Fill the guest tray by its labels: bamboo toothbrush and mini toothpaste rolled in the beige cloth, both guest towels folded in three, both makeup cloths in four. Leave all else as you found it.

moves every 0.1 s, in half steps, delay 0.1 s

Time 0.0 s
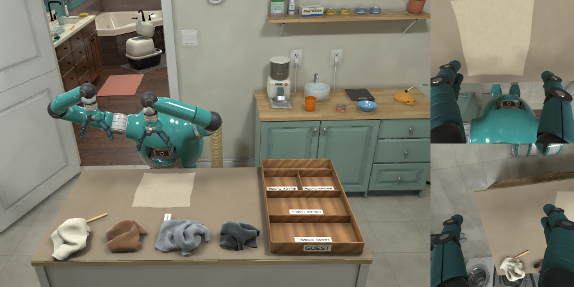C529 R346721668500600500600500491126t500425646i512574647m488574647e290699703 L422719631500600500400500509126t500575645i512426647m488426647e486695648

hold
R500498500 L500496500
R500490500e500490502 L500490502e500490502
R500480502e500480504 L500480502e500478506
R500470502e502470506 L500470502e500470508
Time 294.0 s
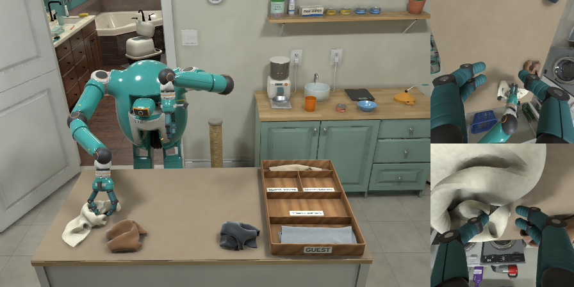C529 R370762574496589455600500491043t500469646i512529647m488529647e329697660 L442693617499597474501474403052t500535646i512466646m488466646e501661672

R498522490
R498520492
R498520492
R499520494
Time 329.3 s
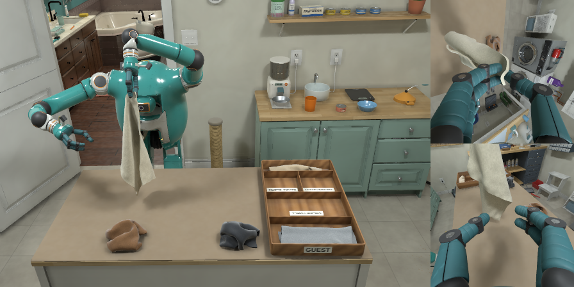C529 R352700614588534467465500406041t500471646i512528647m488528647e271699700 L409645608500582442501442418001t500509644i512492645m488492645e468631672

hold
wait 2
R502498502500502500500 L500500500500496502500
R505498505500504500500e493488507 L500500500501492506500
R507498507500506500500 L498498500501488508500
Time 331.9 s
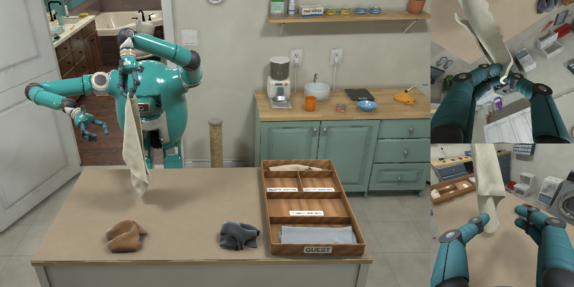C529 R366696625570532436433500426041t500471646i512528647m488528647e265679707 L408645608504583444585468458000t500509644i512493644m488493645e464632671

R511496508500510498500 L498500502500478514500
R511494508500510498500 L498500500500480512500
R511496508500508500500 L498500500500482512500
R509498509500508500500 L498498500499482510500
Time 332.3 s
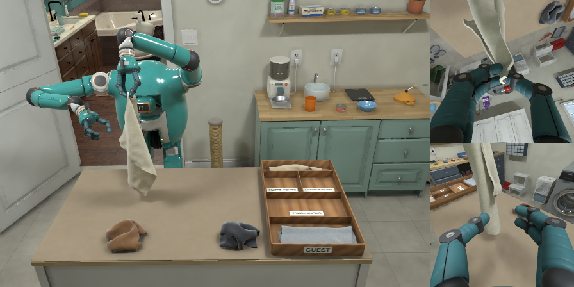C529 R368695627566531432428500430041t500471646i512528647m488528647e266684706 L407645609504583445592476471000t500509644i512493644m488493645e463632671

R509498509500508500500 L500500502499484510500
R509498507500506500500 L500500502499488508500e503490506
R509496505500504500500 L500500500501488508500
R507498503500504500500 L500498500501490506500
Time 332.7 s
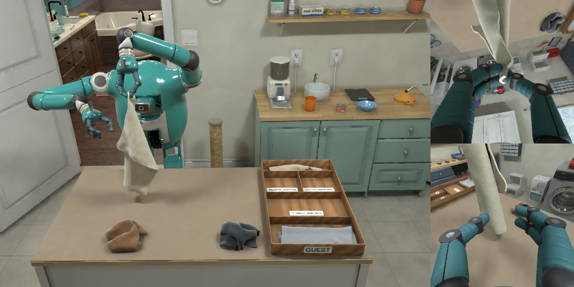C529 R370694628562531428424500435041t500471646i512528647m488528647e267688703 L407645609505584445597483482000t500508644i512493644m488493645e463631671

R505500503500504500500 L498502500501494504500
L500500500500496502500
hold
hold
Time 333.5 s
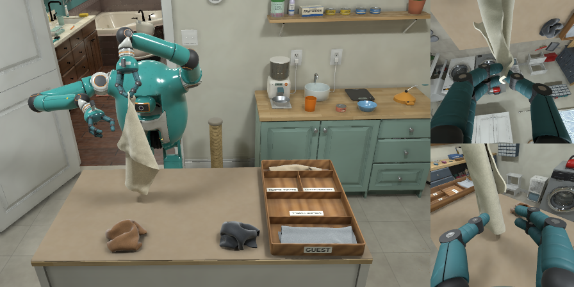C529 R371694629560531427423500436041t500471646i512528647m488528647e268689702 L407645609505584446598486488000t500508644i512493644m488493645e463631672

hold
hold
hold
hold
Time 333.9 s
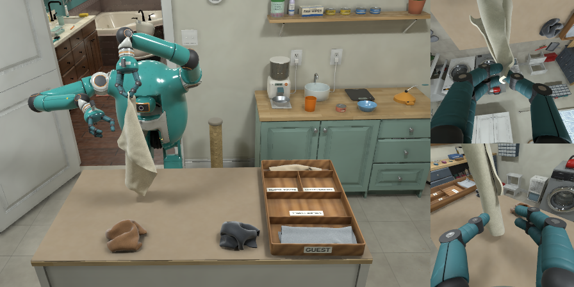C529 R371694629560531427423500436041t500471646i512528647m488528647e268689702 L407645609505584446598486488000t500508644i512493644m488493645e463631672

hold
hold
hold
hold
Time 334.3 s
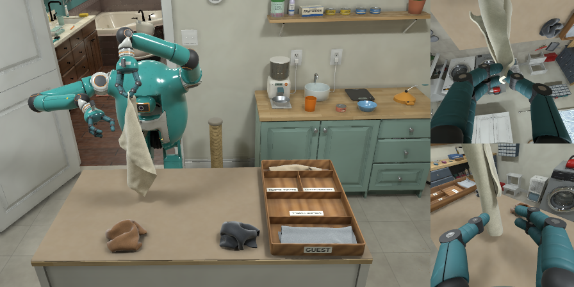C529 R371694629560531427423500436041t500471646i512528647m488528647e268689702 L407645609505584446598486488000t500508644i512493644m488493645e463631672

hold
hold
hold
hold
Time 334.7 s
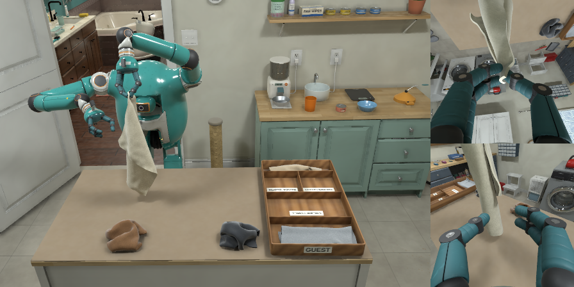C529 R371694629560531427423500436041t500471646i512528647m488528647e268689702 L407645609505584446598486488000t500508644i512493644m488493645e463631672

hold
hold
hold
hold
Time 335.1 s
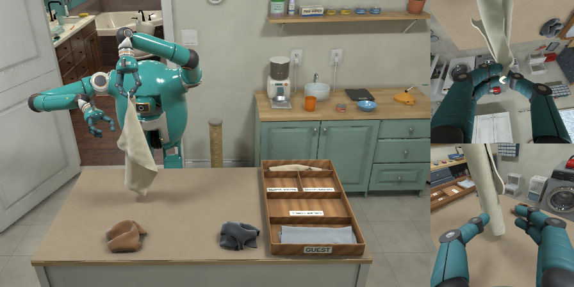C529 R371694629560531427423500436041t500471646i512528647m488528647e268689702 L407645609505584446598486488000t500508644i512493644m488493645e463631672

hold
hold
hold
hold
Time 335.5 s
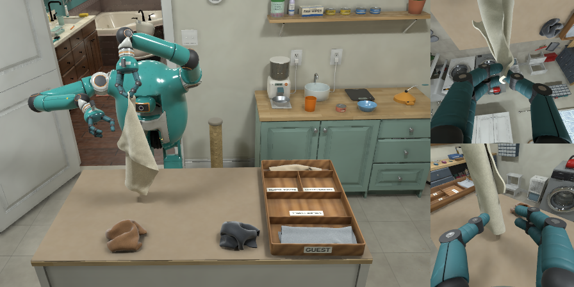C529 R371694629560531427423500436041t500471646i512528647m488528647e268689702 L407645609505584446598486488000t500508644i512493644m488493645e463631672

hold
hold
hold
hold
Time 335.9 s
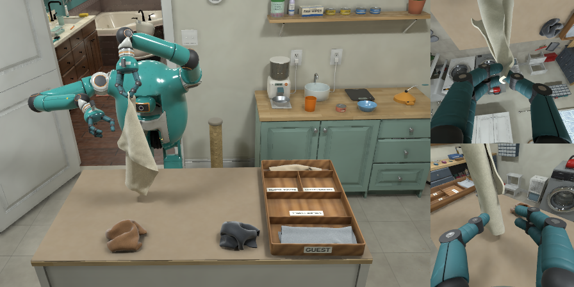C529 R371694629560531427423500436041t500471646i512528647m488528647e268689702 L407645609505584446598486488000t500508644i512493644m488493645e463631672

hold
hold
hold
hold
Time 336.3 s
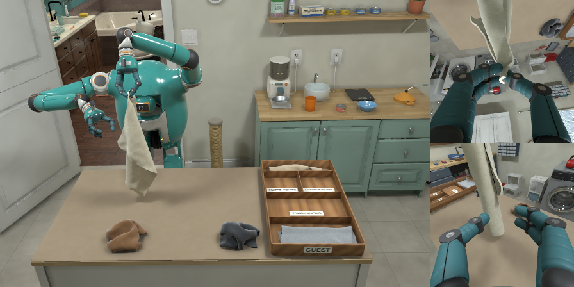C529 R371694629560531427423500436041t500471646i512528647m488528647e268689702 L407645609505584446598486488000t500508644i512493644m488493645e463631672

hold
hold
hold
hold
hold
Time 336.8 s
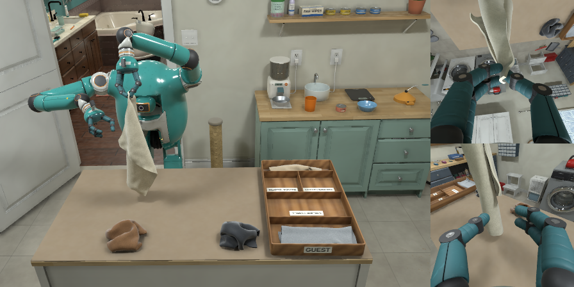C529 R371694629560531427423500436041t500471646i512528647m488528647e268689702 L407645609505584446598486488000t500508644i512493644m488493645e463631672

hold
hold
hold
hold
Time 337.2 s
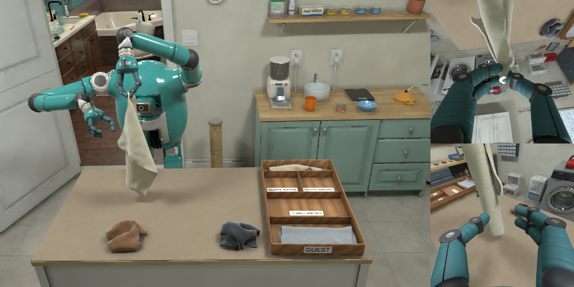C529 R371694629560531427423500436041t500471646i512528647m488528647e268689702 L407645609505584446598486488000t500508644i512493644m488493645e463631672

hold
hold
hold
hold
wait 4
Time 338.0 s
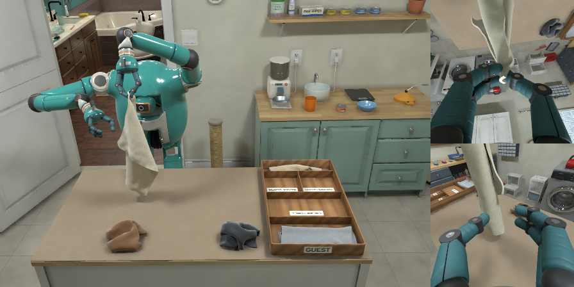C529 R371694629560531427423500436041t500471646i512528647m488528647e268689702 L407645609505584446598486488000t500508644i512493644m488493645e463631672

hold
hold
hold
hold
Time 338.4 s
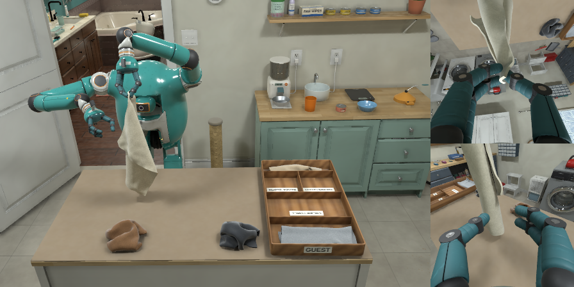C529 R371694629560531427423500436041t500471646i512528647m488528647e268689702 L407645609505584446598486488000t500508644i512493644m488493645e463631672

hold
hold
hold
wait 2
R502498498t500502500i500499500m500499500
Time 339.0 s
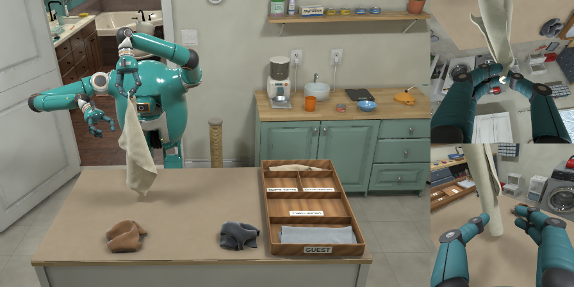C529 R371694629560531427423500436041t500471646i512528647m488528647e268689702 L407645609505584446598486488000t500508644i512493644m488493645e463631672

R508496487502498502500m500498500
R516496471505494505500t500503500i500497500m500497500
R524494458507490507500t500505498i500497499m500497499
R529492451509488507500t500503500i500496500m500497500
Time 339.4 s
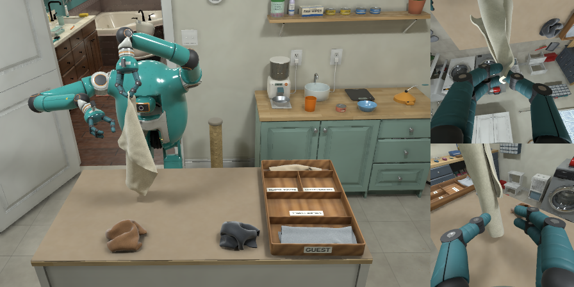C529 R374693623562535430426500433035t500474646i512526647m488526647e272687696 L407645609505584446598486488000t500508644i512493644m488493645e463631672

R531492451509490509500t500504499
R532494453507490509500t500501500m500498500
R529496460505492505500t500503499i500498499m500498499e533486459
R526498468505496503500t500499500i500499500m500499500
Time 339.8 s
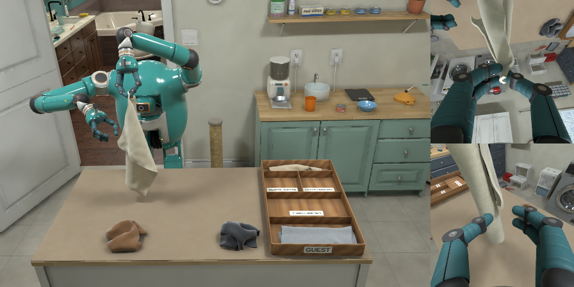C529 R381692613565543437431500428030t500477645i512523647m488524646e279684685 L407645609505584446598486488000t500508644i512493644m488493644e463631672

R523500475
R521506479t500499500m500501500
R520510481m500499500
R518512483
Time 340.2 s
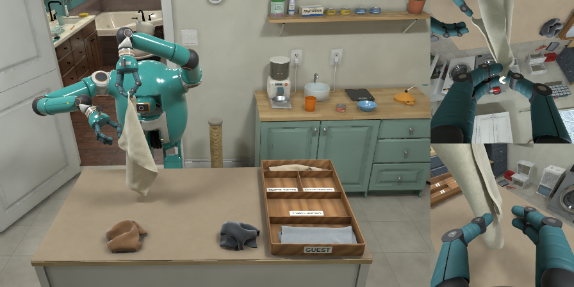C529 R386693609565544438431500427030t500476645i512523647m488523646e284685681 L407645609505584446598486488000t500508644i512493644m488493644e463631672

R516514484t500500501
R514514486
R513512490
R509508493
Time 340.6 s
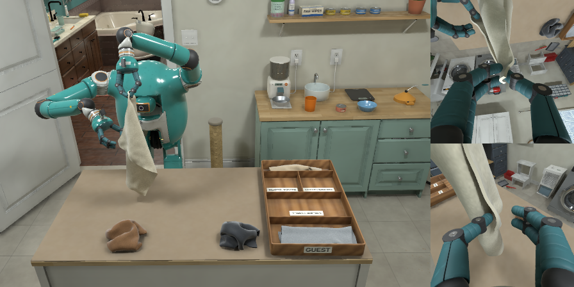C529 R390696605565544438431500427030t500476646i512523647m488522646e288688677 L407645609505584446598486488000t500508644i512493644m488493644e463631672

hold
hold
hold
hold
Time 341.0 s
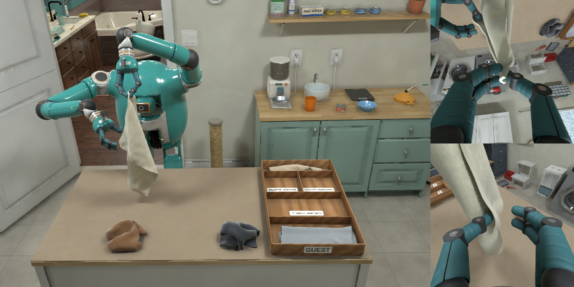C529 R390697605565544438431500427030t500476646i512523647m488522646e289688677 L407645609505584446598486488000t500508644i512493644m488493644e463631672

hold
hold
hold
hold
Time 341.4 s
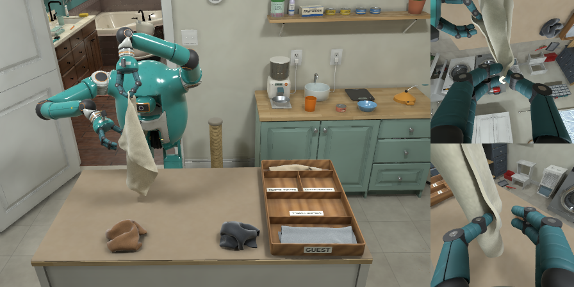C529 R390697605565544438431500428030t500476646i512523647m488522646e288688677 L407645609505584446598486488000t500508644i512493644m488493644e463631672

hold
hold
hold
Rt500502500i500499500
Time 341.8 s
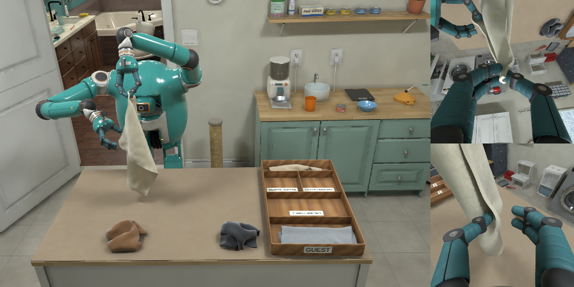C529 R390697605565544438431500428030t500476646i512523647m488522646e288688677 L407645609505584446598486488000t500508644i512493644m488493644e463631672

Rt500503499
Rt500508498i500494499m500495499
Rt500503499i500498500m500499500
Rt500507498i500495499m500495499
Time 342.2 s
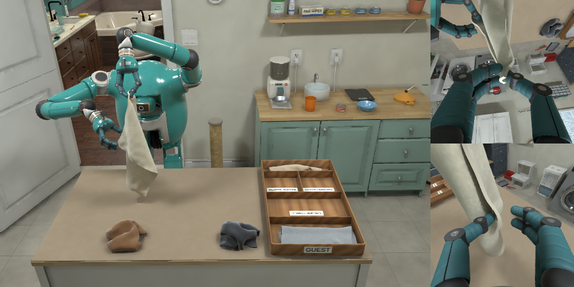C529 R390697605565544438431500428021t500482645i512519646m488520646e288688677 L407645609505584446598486488000t500508644i512493644m488493644e463631672

Rt500500501i500497500m500498501
Rt500502500m500498500
Rt500509497i500492498m500493498
Rt500501500i500499500m500499500
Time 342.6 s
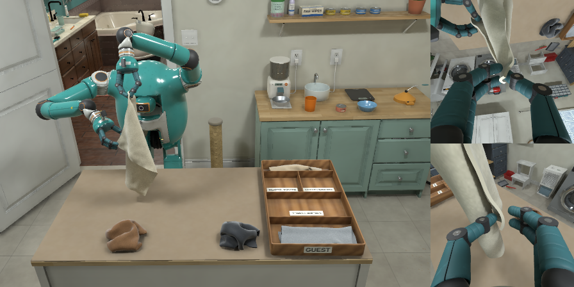C529 R390697605565544438431500428015t500485644i512516646m488517646e288688677 L407645609505584446598486488000t500508644i512493644m488493644e463631672

Rt500506499i500495499m500495499
Rt500498502i500499501m500500501
Rt500501502i500498501m500498501
Rt500500502i500498501m500498501
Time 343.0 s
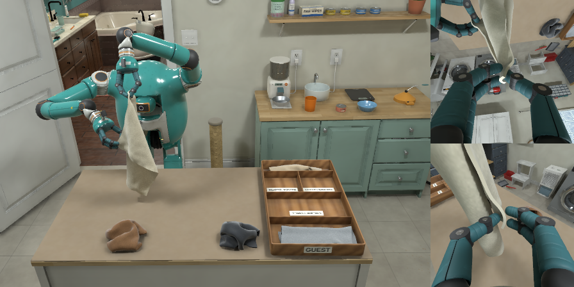C529 R390697605565544438431500428009t500487645i512513646m488514646e288688677 L407645609505584446598486488000t500508644i512493644m488493644e463631672

Rt500503501i500496501m500497501
Rt500505500i500496500m500496500
Rt500505500i500495500m500495500
Rt500505500i500494500m500495500
Rt500505500m500495500
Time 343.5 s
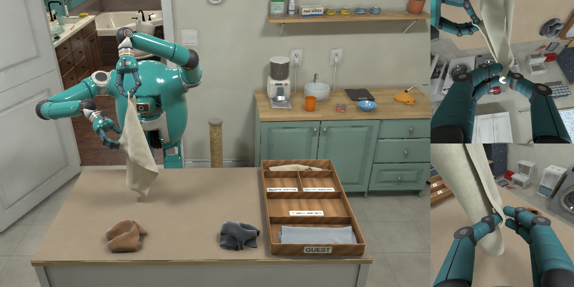C529 R390697605565544438431500428001t500491646i512509647m488511647e288688677 L407645609505584446598486488000t500508644i512492644m488494644e463631672

Rt500506500i500494500m500495500
Rt500505499i500492499m500494500
Rt500502498m500493499
Ri500495498m500492499
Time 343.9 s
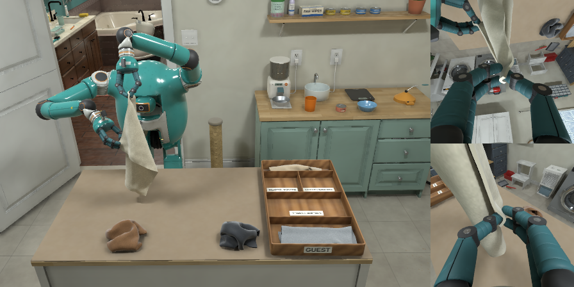C529 R390697605565544438431500428000t500491648i512506649m488507648e288688677 L407645609505584446598486488000t500508644i512492644m488494644e463631672

Rt500513494i500490495m500492496
Rt500523490i500485492m500487493
Rt500530484i500479488m500481489
Rt500529483i500478488
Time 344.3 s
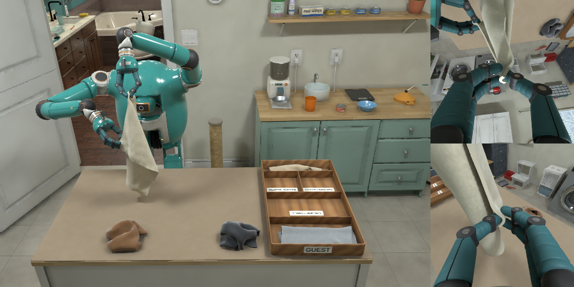C529 R390697605565544438431500428000t500493647i512505648m488505647e288688677 L407645609505584446598486488000t500508644i512492645m488494644e463631672

hold
Rm500481489
hold
hold
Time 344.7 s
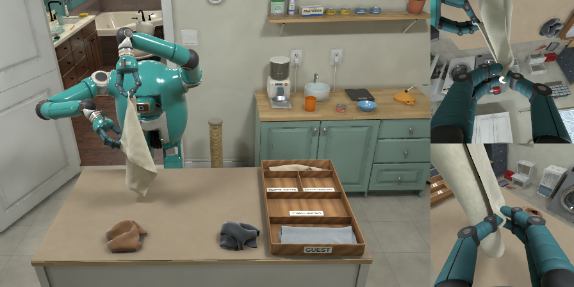C529 R390697605565544438431500428000t500494646i512505648m488505647e288688677 L407645609505584446598486488000t500508644i512492645m488494644e463631672

hold
hold
R494496501503498504500 L502500500500506498500
R488488500505496507500 L506502499501512496500
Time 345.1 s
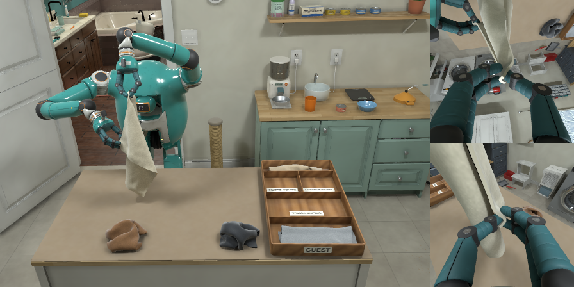C529 R389696605565545439432500427000t500494646i512505648m488505647e288687677 L407645609504584446598486486000t500508644i512492645m488494644e463631672

R482482501507496509500 L510502499505516493500
R478480501510494511500 L510502499505518491500
R474478500510494513500 L510502499505520491500
R474474500512494514500 L512504498507524489500
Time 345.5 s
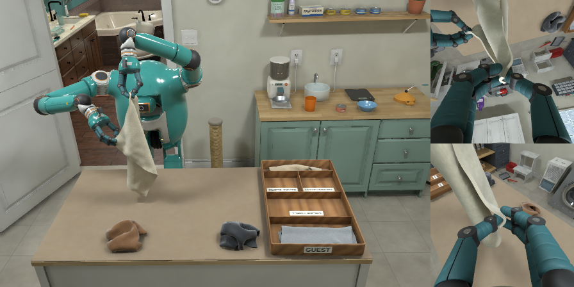C529 R385693605564553444434499425000t500494646i512505648m488505647e287682677 L409645609503585448595481474000t500508643i512492645m488494644e464631671

R474472500512492516500 L514504496507526489500
R474470500512492516500 L516504496506526487500
R476470501515492518500 L516506498508526487500
R478470501515492518500 L516506498508528487500
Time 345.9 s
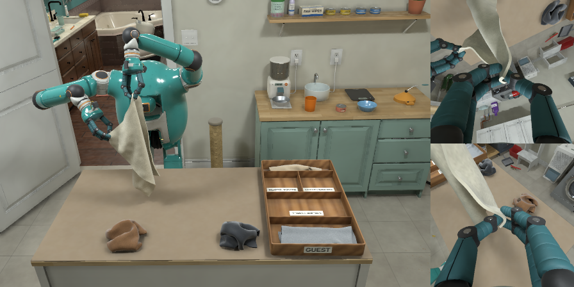C529 R379687605559565453438499421000t500494646i512505648m488505647e288675676 L412646608501588452586475455000t500508643i512492645m488494644e466632671

R482472501515492518500 L514506496507528489500
R486470500513490518500 L514506496507526489500
R492470499509490519500 L516504498507526489500
R494470499505488518500 L516506498505526491500
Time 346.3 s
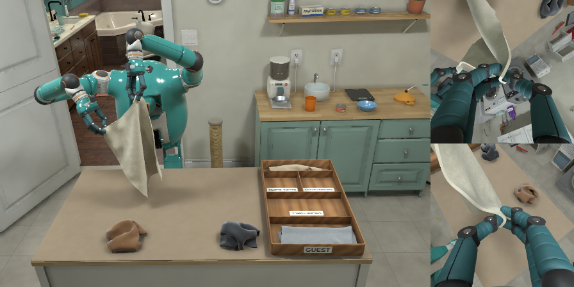C529 R375680606552578465445499416000t500494646i512505648m488505647e295666672 L416648607499591458570470435000t500508643i512492645m488494644e468633671

R496470499501484520500 L516508496503526493500
R496470499497482523500 L516508496503528493500
R498468498497482525500 L518510495505530493500
R498466498497482525500 L518512495505532493500i500515493
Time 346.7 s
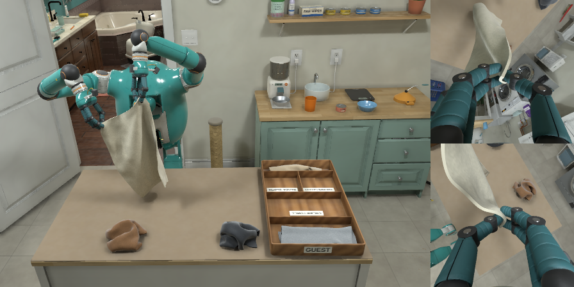C529 R374673606542586471458490410000t500494646i512505648m488505647e302659669 L419650607495592461553469421000t500508643i512492645m488494644e471635670

R498464498495480525500e539456492 L518512495505532493500
R498464498495478525500e540456494 L520512495505532493500
R500464498495480525500 L518512495505530495500
R500470498495482525500 L518514495505530495500
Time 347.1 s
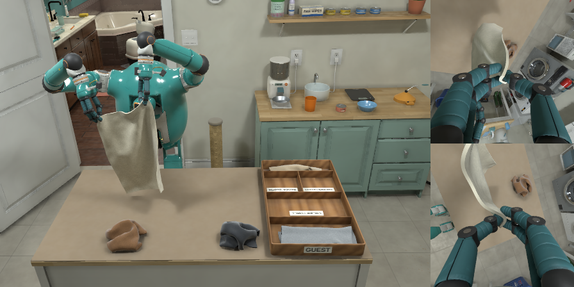C529 R373666605530592474475481405000t500495646i512505648m488505646e311650667 L423653606491594467531471409000t500508643i512492645m488494644e474637669

R500468498495482523500 L518510495503528493500
R499470496497482523500 L516510496503524493500
R500476498497484521500 L514510498503522495500
R500480498496488517500 L512508496503520495500
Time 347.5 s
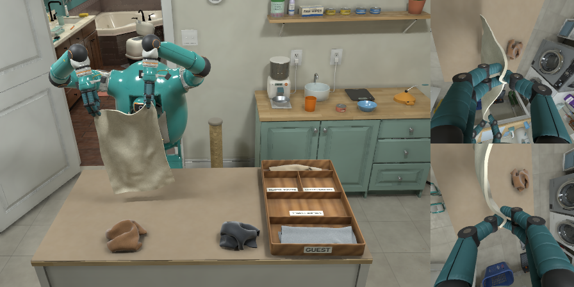C529 R373660605518595475492476403000t500495646i512505648m488505646e320643667 L426655605488595471511473404000t500508643i512492645m488494644e476639669

R500482498498490512500 L510506497503516495500m500512494
R500486500499492510500 L506506497502512498500
R500494500499496506500
R500498500 L500500500500502500500
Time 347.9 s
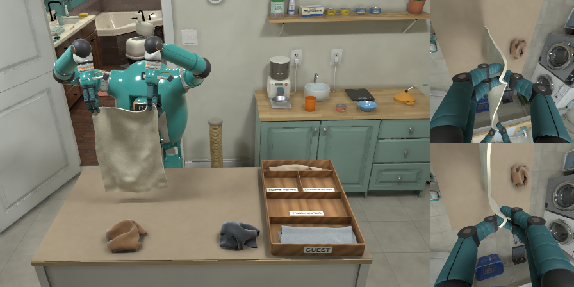C529 R373657605512596474499474403000t500495646i512505648m488505646e324641667 L428657604488596474502474403000t500507643i512492645m488494644e476640669

hold
hold
hold
hold
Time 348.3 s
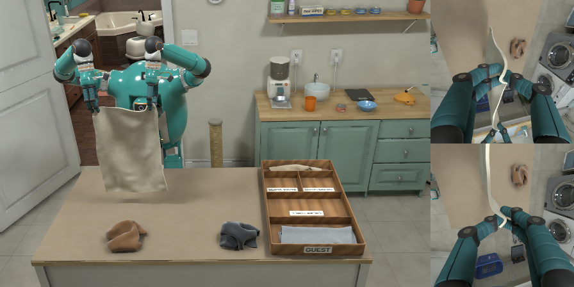C529 R373657605512596474499474403000t500495646i512505648m488505646e324640667 L428656605488596474502474403000t500507643i512491645m488494644e476640669

hold
hold
hold
hold
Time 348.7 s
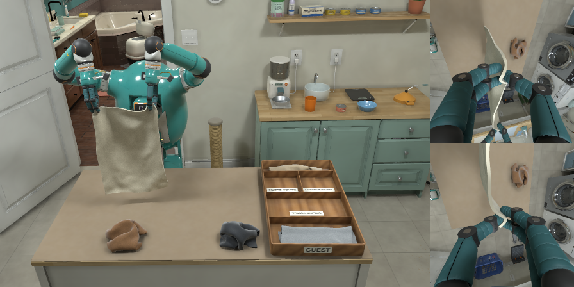C529 R373657605512596474499474403000t500495646i512505648m488505646e324640667 L428656605488596474502474403000t500507643i512492645m488494644e476640669

hold
hold
hold
hold
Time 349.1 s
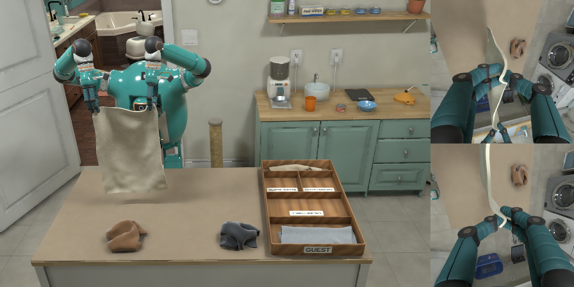C529 R373657605512596474499474403000t500495646i512505648m488505646e324640667 L428656605488596474502474403000t500507643i512491645m488494644e476640669

hold
hold
hold
hold
